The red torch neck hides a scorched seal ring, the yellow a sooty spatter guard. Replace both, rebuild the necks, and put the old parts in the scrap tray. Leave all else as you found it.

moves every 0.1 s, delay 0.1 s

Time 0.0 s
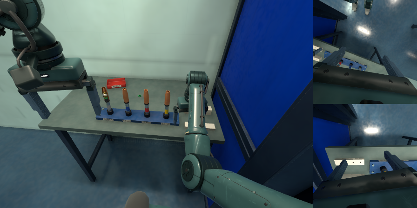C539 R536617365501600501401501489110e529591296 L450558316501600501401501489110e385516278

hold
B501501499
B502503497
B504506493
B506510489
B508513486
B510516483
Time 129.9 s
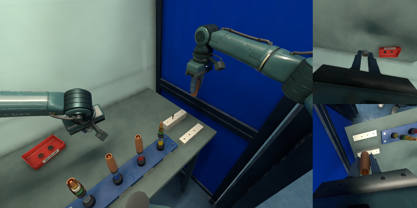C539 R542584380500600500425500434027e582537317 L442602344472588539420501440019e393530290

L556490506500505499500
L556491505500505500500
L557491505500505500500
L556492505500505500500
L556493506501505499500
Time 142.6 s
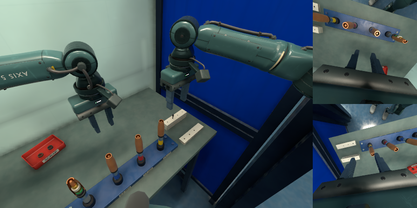C539 R517574346500600501425501434056e585532316 L460583328500600501426501433034e394530291

done
